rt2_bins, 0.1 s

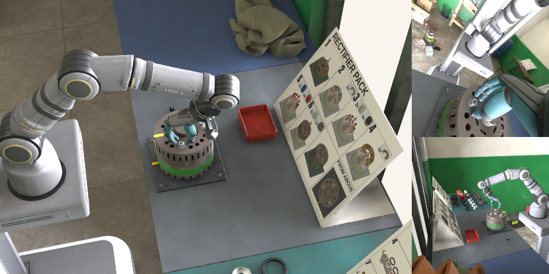R 434 -48 139, 0 0 -100, -88 48 0, 21, tips 13 22 104, 20 56 105, 5 56 105. Base. Camera 315 -1001 1279, 12 64 -76, 98 -21 -2

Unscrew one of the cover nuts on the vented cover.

0 128 128 128 128 128 93 189 128 128 128 128 128 128 128 128 128 128 128 128
